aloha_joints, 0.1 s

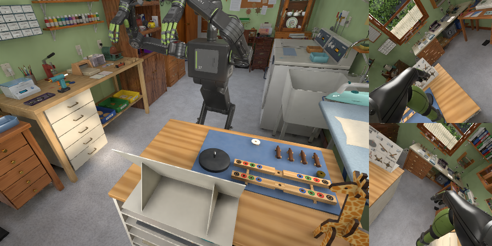R joints 115 63 -54 92 -95 115 -153, 408 -379 1328, 0 0 -100, 100 0 0, 96, tips 15 -12 123, 21 106 124, 4 106 125, -13 107 122, -28 104 102. L joints 122 1 -62 75 78 -115 70, 423 -55 1342, 0 0 -100, -100 0 0, 96, tips 15 12 123, 21 -106 124, 4 -106 125, -13 -107 122, -28 -104 102. Torso joints 440. Base. Camera 1230 474 1503, -72 -42 -56, -48 87 -3
[2.136, 0.016, -1.088, 1.312, 1.353, -2.012, 1.228, 1.00, 0.015, 0.012, 0.123, 0.021, -0.106, 0.124, 0.004, -0.106, 0.125, -0.013, -0.107, 0.122, -0.028, -0.104, 0.102, 2.010, 1.096, -0.947, 1.611, -1.657, 2.012, -2.675, 1.00, 0.015, -0.012, 0.123, 0.021, 0.106, 0.124, 0.004, 0.106, 0.125, -0.013, 0.107, 0.122, -0.028, 0.104, 0.102, 0.440, 0.000, 0.000, 0.000]

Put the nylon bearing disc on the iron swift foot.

[2.138, 0.010, -1.089, 1.307, 1.353, -2.011, 1.229, 1.00, 0.015, 0.012, 0.123, 0.021, -0.106, 0.124, 0.004, -0.106, 0.125, -0.013, -0.107, 0.122, -0.028, -0.104, 0.102, 2.009, 1.101, -0.945, 1.610, -1.656, 2.011, -2.680, 1.00, 0.015, -0.012, 0.123, 0.021, 0.106, 0.124, 0.004, 0.106, 0.125, -0.013, 0.107, 0.122, -0.028, 0.104, 0.102, 0.440, 0.005, 0.046, -0.034]
